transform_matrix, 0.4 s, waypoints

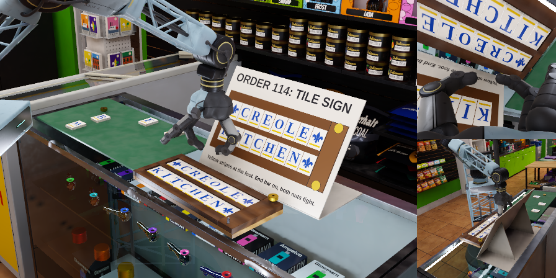R 713 100 78, -3 1 -100, -91 41 3, 36, tips 0 -30 158, 30 125 157, 0 29 160, -30 125 157. Camera 817 -1238 678, -7 92 -39, 100 8 1
matrix: -0.405 -0.914 -0.028 0.713 -0.914 0.405 0.006 0.100 0.006 0.028 -1.000 0.078; gripper: 0.036; thumb: 0.000 -0.030 0.158; index: 0.030 0.125 0.157; middle: 0.000 0.029 0.160; ring: -0.030 0.125 0.157

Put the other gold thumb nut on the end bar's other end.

matrix: -0.402 -0.915 -0.037 0.602 -0.915 0.402 0.012 0.214 0.004 0.039 -0.999 0.079; gripper: 0.035; thumb: 0.000 -0.031 0.158; middle: 0.000 0.028 0.161; ring: -0.030 0.124 0.157
